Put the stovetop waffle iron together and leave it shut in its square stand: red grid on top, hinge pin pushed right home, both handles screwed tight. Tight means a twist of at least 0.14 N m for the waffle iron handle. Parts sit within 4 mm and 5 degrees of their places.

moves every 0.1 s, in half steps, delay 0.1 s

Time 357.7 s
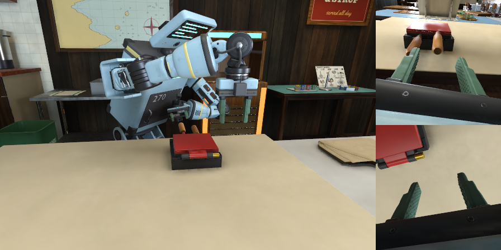C519 R533548405500600501600500510060e463515429 L489573498511501401402516489059e553585583

hold
hold
hold
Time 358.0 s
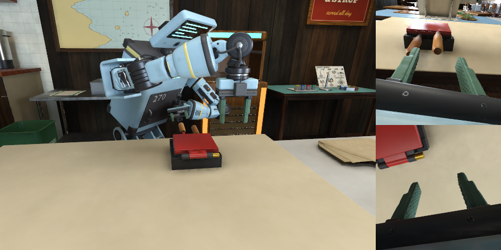C519 R533548405500600501600500510060e463515429 L489573498511501401402516489059e553585583

done
